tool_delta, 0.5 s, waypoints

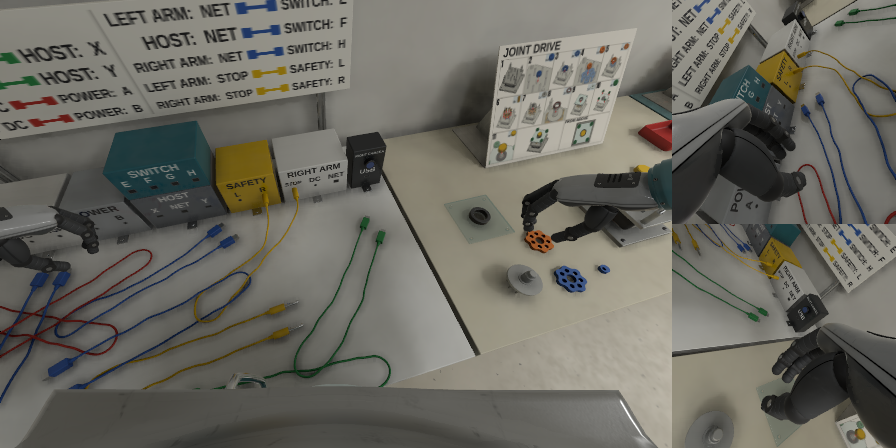R 356 374 250, 0 100 0, -77 0 64, 28, tips 16 26 125, 24 68 125, 6 69 125. L -435 392 209, 0 100 1, -55 1 -84, 27, tips 15 -26 124, 24 -68 125, 6 -68 125. Base. Head 0 55. Camera 546, 0 82 57, 100 0 0

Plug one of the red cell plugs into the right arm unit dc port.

R500500500500500500501t500500500i500500500m500500500 L439615526497497426501t500501500i500499500m500500500
